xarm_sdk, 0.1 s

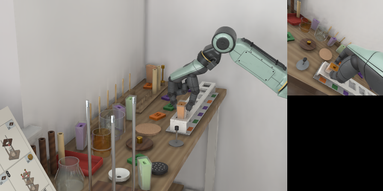R 301 356 90, 0 -1 -100, 65 76 -1, 11, tips 19 34 148, 21 75 150, 8 54 76, -13 51 67. Base. Camera -1054 955 681, 88 -30 -35, -32 -95 1
arm.set_servo_cartesian([300.8, 356.3, 90.3, -179.6, 0.3, 139.2])
arm.set_gripper_position(84)
arm.move_thumb(19.4, 34.2, 148.1)
arm.move_index(20.9, 75.4, 150.0)
arm.move_middle(8.2, 54.0, 75.8)
arm.move_ring(-13.4, 51.0, 67.5)
base.move(0.0, 0.0, 0.0)

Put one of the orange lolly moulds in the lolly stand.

arm.set_servo_cartesian([300.3, 355.6, 86.2, -179.7, 0.2, 139.1])
arm.set_gripper_position(0)
arm.move_thumb(20.6, 47.9, 144.7)
arm.move_index(23.0, 61.1, 145.9)
arm.move_ring(-13.3, 51.1, 67.4)
base.move(0.1, 0.0, 0.0)
